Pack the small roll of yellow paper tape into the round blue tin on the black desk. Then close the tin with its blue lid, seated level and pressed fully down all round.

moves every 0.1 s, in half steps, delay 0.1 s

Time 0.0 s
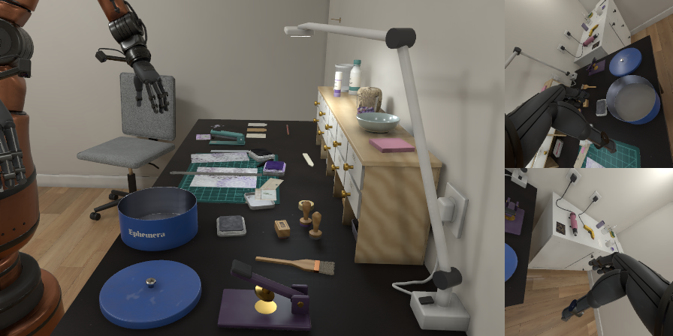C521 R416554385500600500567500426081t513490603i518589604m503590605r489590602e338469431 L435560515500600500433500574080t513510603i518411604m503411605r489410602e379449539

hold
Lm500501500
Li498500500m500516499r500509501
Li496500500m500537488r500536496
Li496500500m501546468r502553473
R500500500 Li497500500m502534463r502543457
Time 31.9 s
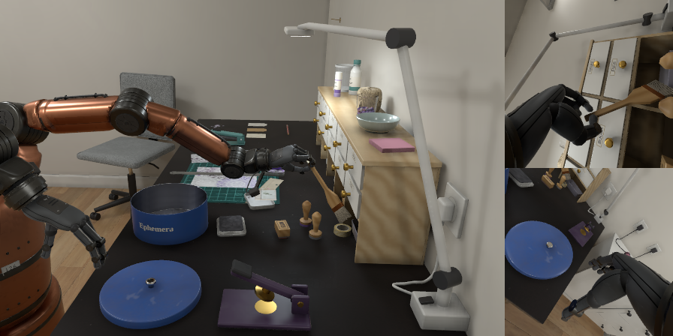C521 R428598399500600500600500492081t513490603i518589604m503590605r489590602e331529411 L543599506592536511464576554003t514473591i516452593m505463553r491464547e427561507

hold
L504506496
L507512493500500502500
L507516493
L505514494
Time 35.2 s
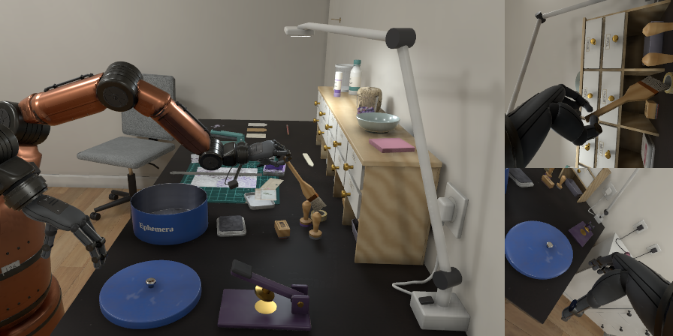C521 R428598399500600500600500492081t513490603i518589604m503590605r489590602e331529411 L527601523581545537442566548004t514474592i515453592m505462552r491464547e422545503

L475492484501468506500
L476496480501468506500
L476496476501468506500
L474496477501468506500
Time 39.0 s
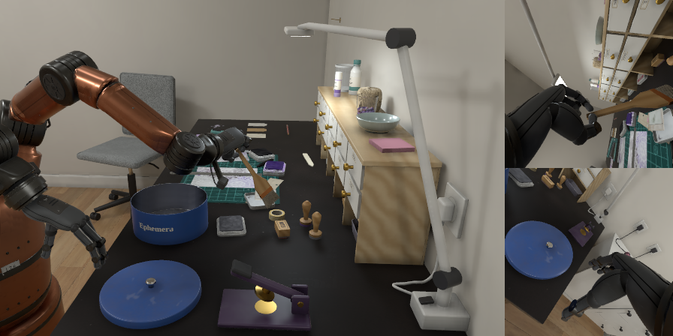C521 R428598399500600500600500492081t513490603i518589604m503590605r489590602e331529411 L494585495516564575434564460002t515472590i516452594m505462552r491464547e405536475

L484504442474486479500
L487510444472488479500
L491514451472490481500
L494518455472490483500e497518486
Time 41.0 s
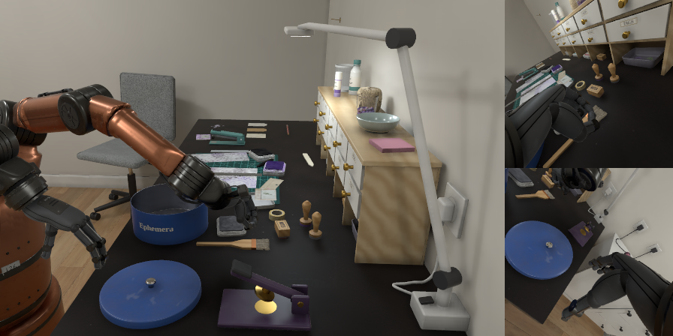C521 R428598399500600500600500492081t513490603i518589604m503590605r489590602e331529411 L504617458544589492470507405000t515467591i516457591m505464562r491466556e412552474

Lt500498499i500503499m500500498r500500497
L496500502500498504500t500499499r500500498
L483504510501494514500t500503499i500497500
L466512519502490524500t500508500i499491500m500500501r500500501
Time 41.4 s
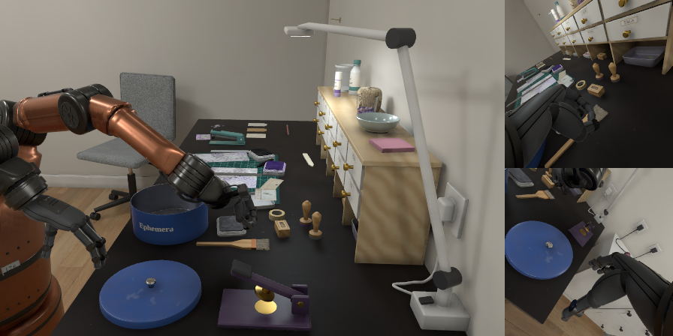C521 R428598399500600500600500492081t513490603i518589604m503590605r489590602e331529411 L503617459542591493471506404000t514467591i516457591m505464560r491466553e412552474

L451518527501488528500t500510501i498487500m500500502r500500502
L438526534501486530500t500508501
L434534538501486530500t500504500
L436542534503486530500
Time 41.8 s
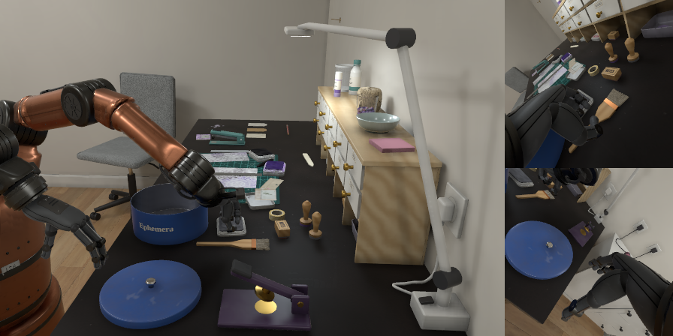C521 R428598399500600500600500492081t513490603i518589604m503590605r489590602e331529411 L491622465523597497479502402009t514476591i514445591m505464562r491466555e413549477

L451544523503488528500
L469542513501490526500
L481532508500492516500
L490520503
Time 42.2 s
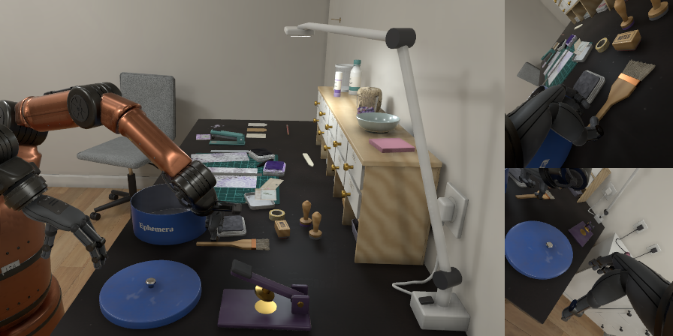C521 R428598399500600500600500492081t513490603i518589604m503590605r489590602e331529411 L481631469504600499487500401010t514477591i514444591m505464562r491466555e415551479

L496508502
hold
hold
hold
L500500500
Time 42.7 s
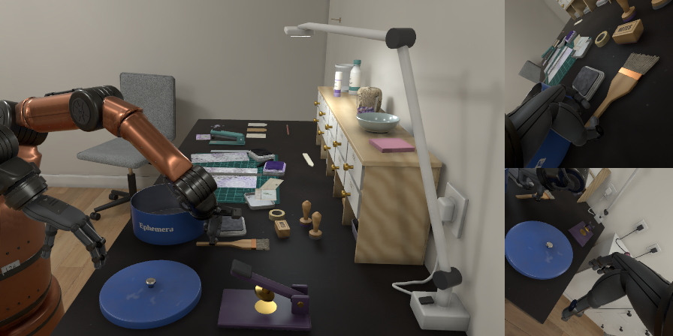C521 R428598399500600500600500492081t513490603i518589604m503590605r489590602e331529411 L480633470503600500488500401010t514477591i514444591m505464562r491466555e415553479

L500506500
L500510502
L500508502
L498506502
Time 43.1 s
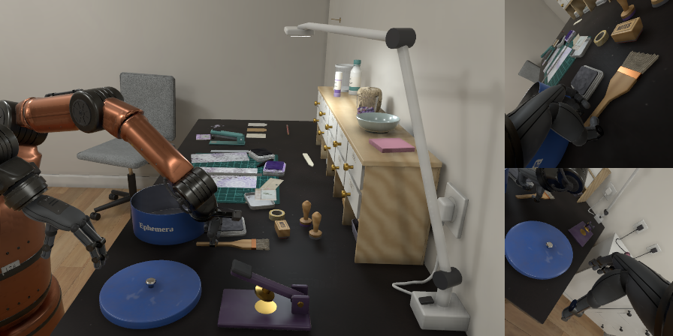C521 R428598399500600500600500492081t513490603i518589604m503590605r489590602e331529411 L481635470503600500488500401010t514477591i514444591m505464562r491466555e416554479

L498504500
L500502500
L500502500
hold
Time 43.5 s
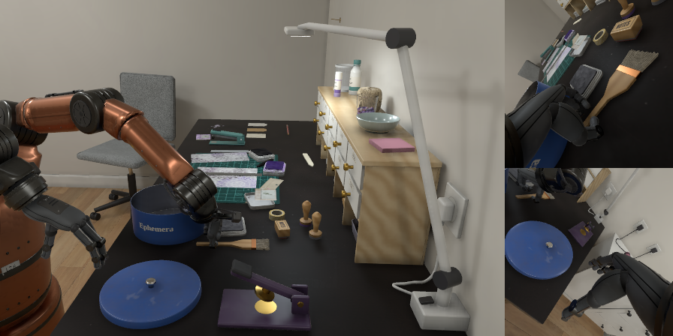C521 R428598399500600500600500492081t513490603i518589604m503590605r489590602e331529411 L481636470503600500488500401010t514477591i514444591m505464562r491466555e416554479

L500502502
L500502500
L500502500
hold
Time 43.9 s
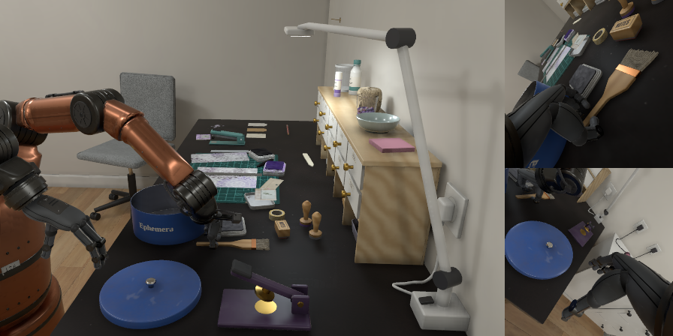C521 R428598399500600500600500492081t513490603i518589604m503590605r489590602e331529411 L481636470503600500488500401010t514477591i514444591m505464562r491466555e416555479

hold
Lt500495500i500505500
hold
Lt500500499i500501500
Lt500497498i500502498m500500499r500500499
Lt501496497i501504497m500500497r500500497
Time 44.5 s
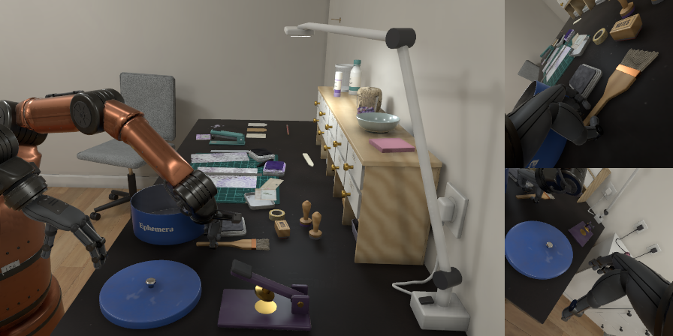C521 R428598399500600500600500492081t513490603i518589604m503590605r489590602e331529411 L481636470503600500488500401009t514476591i514445592m505464562r491466555e416555479

Li501504498
L500502500m500500497
Lt500496499m500500497r500500498
Lr500500498
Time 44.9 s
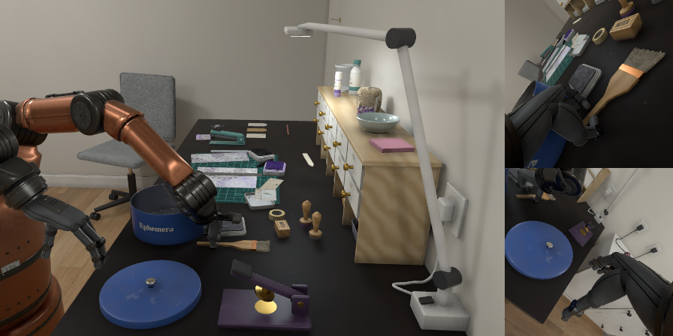C521 R428598399500600500600500492081t513490603i518589604m503590605r489590602e331529411 L481636470503600500488500401009t515476590i515445591m505464558r491466552e416555479

Lm500500497r500500498
Lr500500498
hold
hold
Lm500499499r500499499
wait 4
L498498500
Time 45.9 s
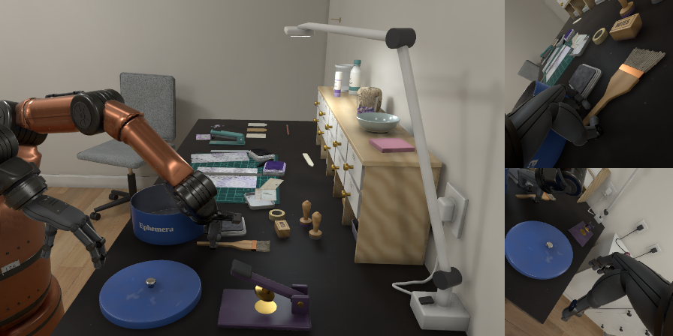C521 R428598399500600500600500492081t513490603i518589604m503590605r489590602e331529411 L481636470503600500488500401009t515476590i515445591m505463554r491465549e416555479

L500494500500502500500
L506494499500504496500
L513494495501506494500
L521494490499508490500
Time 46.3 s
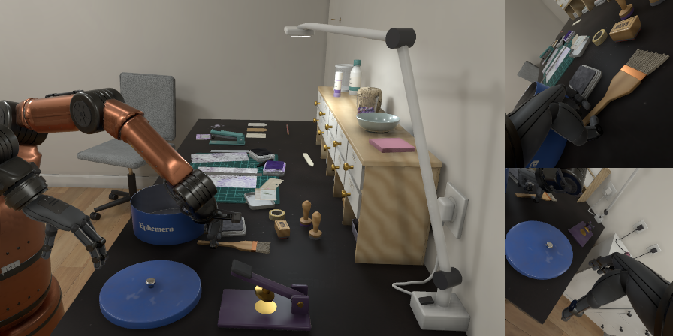C521 R428598399500600500600500492081t513490603i518589604m503590605r489590602e331529411 L481636470504600500487500401009t514476591i515445591m505463554r491465549e416554479

L532496485497512486500
L540498482496516480500
L546498478494518477500
L549498477494520475500
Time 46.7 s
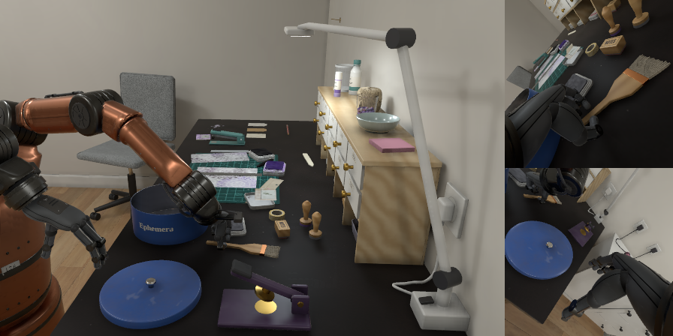C521 R428598399500600500600500492081t513490603i518589604m503590605r489590602e331529411 L488635467514599497478500402009t514476591i515446591m505463554r491465549e415555478

L553498477492522475500
L553498475490522475500
L554500477490520475500
L550500479490516477500
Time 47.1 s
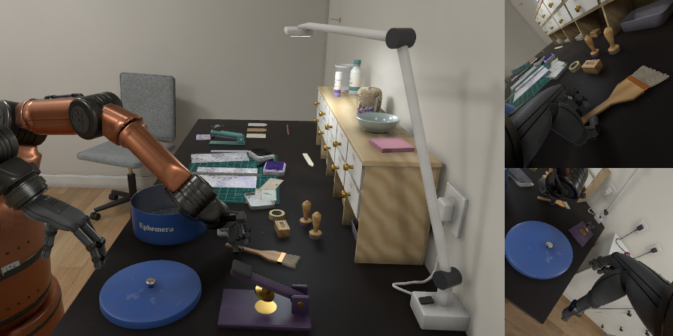C521 R428598399500600500600500492081t513490603i518589604m503590605r489590602e331529411 L499635461530595488464500407009t514476591i515446591m505463554r491465549e415557477

L544500480492510479500
L536500483494506483500
L527500487495502489500
L521502492
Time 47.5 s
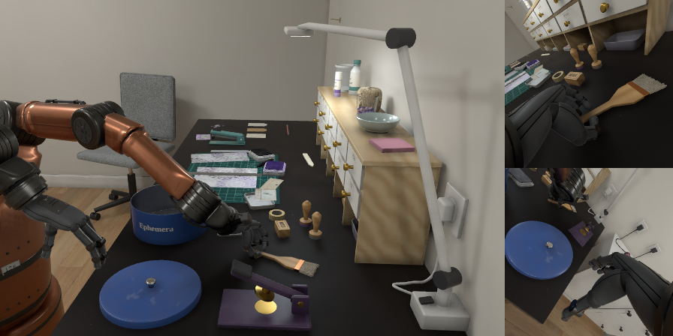C521 R428598399500600500600500492081t513490603i518589604m503590605r489590602e331529411 L509635457542588480456501410009t514476591i515446591m505463554r491465549e416563477

L515504493
L506504497
L500504500
hold
